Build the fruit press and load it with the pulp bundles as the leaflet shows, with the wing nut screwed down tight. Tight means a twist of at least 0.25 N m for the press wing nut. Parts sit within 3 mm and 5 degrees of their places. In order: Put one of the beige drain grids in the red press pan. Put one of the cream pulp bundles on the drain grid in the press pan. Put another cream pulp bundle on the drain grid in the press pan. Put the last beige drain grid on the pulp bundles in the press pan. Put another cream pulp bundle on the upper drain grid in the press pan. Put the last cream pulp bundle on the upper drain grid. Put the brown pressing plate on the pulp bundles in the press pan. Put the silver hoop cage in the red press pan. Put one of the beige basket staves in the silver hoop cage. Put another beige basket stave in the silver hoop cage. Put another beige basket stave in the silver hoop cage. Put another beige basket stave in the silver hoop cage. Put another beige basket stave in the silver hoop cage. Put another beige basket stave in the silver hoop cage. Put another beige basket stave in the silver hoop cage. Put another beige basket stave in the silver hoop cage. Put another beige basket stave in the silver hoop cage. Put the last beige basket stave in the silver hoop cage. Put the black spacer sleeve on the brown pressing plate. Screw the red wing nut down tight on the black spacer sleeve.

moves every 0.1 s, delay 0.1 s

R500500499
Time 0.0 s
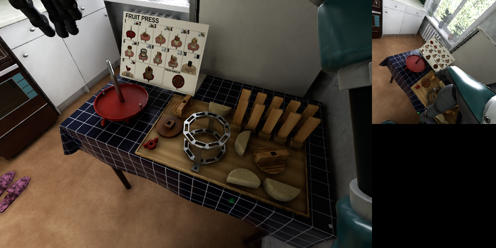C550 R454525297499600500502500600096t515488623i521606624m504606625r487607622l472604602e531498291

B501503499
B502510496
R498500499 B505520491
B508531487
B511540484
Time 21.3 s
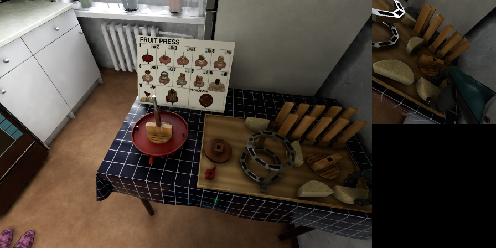C550 R628637297501600501517499599033t515522624i524570625m507570625r491540558l479540553e619560196

Rt501515497r499501499l500501499
R499493500i499493498
R499479500t502517497r499502499l500501499
R497463501t502517496i499492498
R494450501e495501490
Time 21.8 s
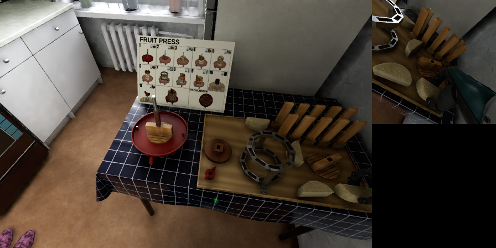C550 R628631297501600501517499599033t515522624i524570625m506570625r490542556l478542551e618559194

R485446504501499500500
R472451507503499499500t501515497
R459464511504500499500
R450480515505500499500e504502508
R448492521506500499500e508505519
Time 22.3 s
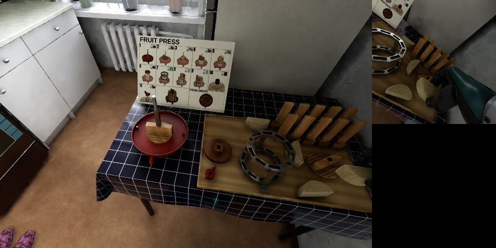C550 R614608301502600506516494598033t516522624i524570625m506570625r490543556l478542551e616559191

R451497527506500499500e513502529
R451498532506500500500e516498540
R447500534506500500500e516499551
R441499537506500499500
R435499540506500499500
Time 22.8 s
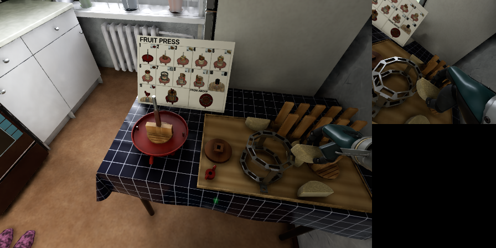C550 R587607317503599517516483597033t516522624i524570625m506570625r490543556l478542551e623559210

R428500540506500499500
R421499535506500499500
R416498526506500499500
R414498513507500499500e458502600
R414498502506500500500e443503593
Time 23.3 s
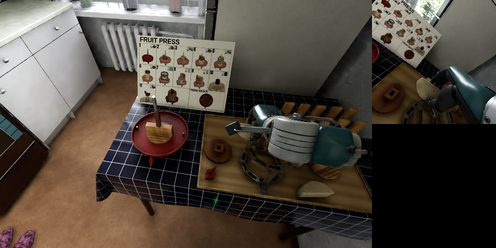C550 R546607334505596527516473595033t516522624i524570625m506570625r490543556l478542551e619556262

R416499490506500499500
R420499482506500499500e422513571
R426499480506500499500e418512557
R433499484507500499500e420513542
R441501487506499499500e426496530
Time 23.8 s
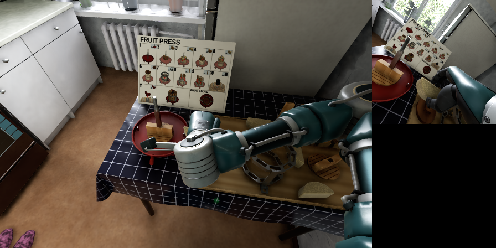C550 R505606328506592538516462591033t516522624i524570625m506570625r490543556l478542551e582560304

R449502490505499499500
R457507500505500499500
R463513510504500499500e456490507
R468518520e467494504
R472519524501500500500
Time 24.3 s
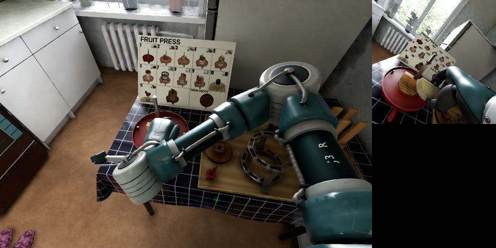C550 R481611329507589546515454587033t516522624i524570625m506570625r490543556l478542551e549557314

R478519524
R484515521
R492509512
R498503503
R500500499501499500500
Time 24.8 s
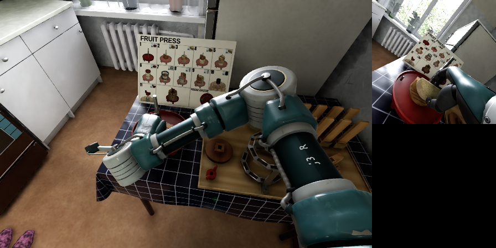C550 R472618339508589546515454587033t516522624i524570625m506570625r490543556l478542551e540560314

hold
hold
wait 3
R500499498
hold
hold
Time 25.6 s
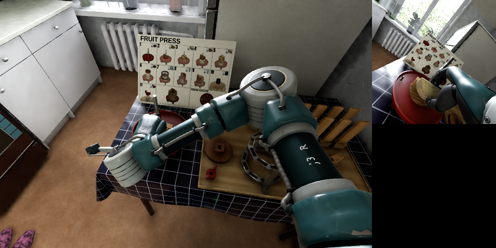C550 R472618339507588546514453587033t516522624i524570625m506570625r490543556l478542551e541560314

Rt500515497i499492499
hold
R500504500500501500500
R500511503e498505499
R500514504500501501500t501513497i499494498e498506499
